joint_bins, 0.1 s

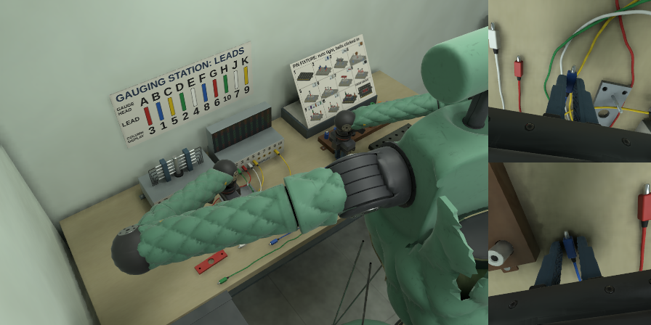R joints 60 34 -93 100 -119 75 -34, 675 -72 13, 0 0 -100, -97 -26 0, 22. L joints 27 77 -60 120 -118 69 -32, 516 467 73, 0 0 -100, 97 24 0, 11. Torso joints 931. Base. Camera -453 634 1332, 68 -17 -72, -29 -96 -5

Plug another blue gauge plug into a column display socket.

128 128 128 128 128 127 127 0 128 128 128 128 128 128 128 0 128 128 128 128
